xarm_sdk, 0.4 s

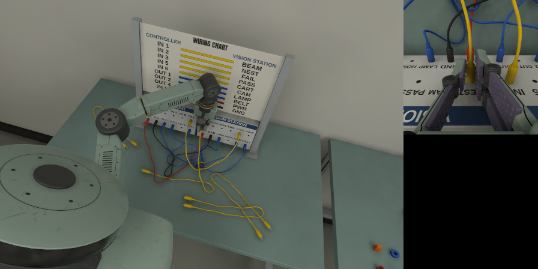R 808 -133 136, 11 1 -99, 1 100 1, 12. Base. Camera -31 -233 1041, 66 8 -75, 24 -96 12
arm.set_servo_cartesian([808.4, -133.2, 136.0, 179.7, 6.1, 179.7])
arm.set_gripper_position(86)
base.move(0.0, 0.0, 0.0)

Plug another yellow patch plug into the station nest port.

arm.set_servo_cartesian([814.9, -133.0, 136.0, 179.9, 7.1, 179.7])
arm.set_gripper_position(186)
base.move(0.2, 0.0, 0.0)
